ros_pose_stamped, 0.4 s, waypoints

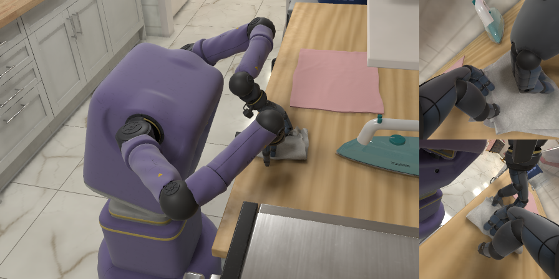R 508 -176 917, 1 -5 -100, 0 100 -5, 28, tips 17 19 106, 26 62 106, 7 62 106. L 508 -62 917, 0 0 -100, -94 -35 0, 29, tips 16 -18 105, 26 -62 107, 7 -62 107. Camera 656 -1144 1730, -25 76 -61, 96 27 -6
right_pose: {position: {x: 0.5076, y: -0.1763, z: 0.9173}, orientation: {x: 0.001, y: 1.000, z: -0.024, w: 0.004}}
right_gripper: {position: 0.0276}
right_thumb: {thumb_x: 0.0165, thumb_y: 0.0185, thumb_z: 0.1057}
right_index: {index_x: 0.0263, index_y: 0.0618, index_z: 0.1064}
right_middle: {middle_x: 0.0072, middle_y: 0.0618, middle_z: 0.1064}
left_pose: {position: {x: 0.5083, y: -0.0620, z: 0.9170}, orientation: {x: -0.822, y: 0.569, z: -0.002, w: 0.000}}
left_gripper: {position: 0.0286}
left_thumb: {thumb_x: 0.0158, thumb_y: -0.0179, thumb_z: 0.1052}
left_index: {index_x: 0.0263, index_y: -0.0621, index_z: 0.1068}
left_middle: {middle_x: 0.0072, middle_y: -0.0621, middle_z: 0.1068}

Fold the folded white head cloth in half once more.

right_pose: {position: {x: 0.5073, y: -0.1767, z: 0.9134}, orientation: {x: -0.001, y: 1.000, z: -0.029, w: 0.002}}
right_gripper: {position: 0.0293}
right_thumb: {thumb_x: 0.0167, thumb_y: 0.0187, thumb_z: 0.1056}
right_index: {index_x: 0.0263, index_y: 0.0635, index_z: 0.1076}
right_middle: {middle_x: 0.0072, middle_y: 0.0635, middle_z: 0.1069}
left_pose: {position: {x: 0.5083, y: -0.0525, z: 0.9134}, orientation: {x: -0.828, y: 0.561, z: 0.001, w: 0.004}}
left_gripper: {position: 0.0287}
left_thumb: {thumb_x: 0.0159, thumb_y: -0.0189, thumb_z: 0.1052}
left_index: {index_x: 0.0263, index_y: -0.0628, index_z: 0.1064}
left_middle: {middle_x: 0.0072, middle_y: -0.0632, middle_z: 0.1069}
